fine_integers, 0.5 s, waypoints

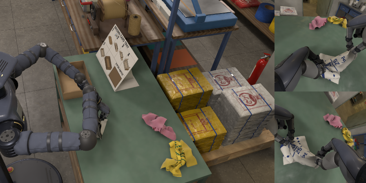R 528 -55 962, -25 -20 -95, 97 -4 -25, 0, tips 17 34 125, 23 50 126, 7 48 126, -10 43 56, -22 42 51. L 528 59 902, -26 -67 -69, -97 19 18, 0, tips 16 -33 125, 24 -49 125, 5 -48 126, -10 -43 56, -22 -42 51. Base. Camera 226 -1037 2270, 33 62 -72, 93 -36 11
52806,-5473,96230,-21880,-21472,5022,4,1668,3383,12514,2286,4977,12551,671,4795,12565,-1009,4262,5564,-2192,4188,5067,52824,5879,90208,15832,-17857,4682,41,1628,-3311,12490,2406,-4891,12527,541,-4814,12621,-988,-4311,5568,-2172,-4198,5072,0,0,0

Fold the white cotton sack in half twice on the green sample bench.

52806,-5473,94830,-22010,-22910,3861,0,1743,6081,11412,2054,3755,11985,459,3587,11867,-1021,4286,5534,-2131,4105,5139,52824,5879,88608,16501,-18306,6117,0,1777,-5849,11505,2016,-3843,12036,490,-3629,11855,-1029,-4272,5568,-2066,-4018,5201,-1,-3,8
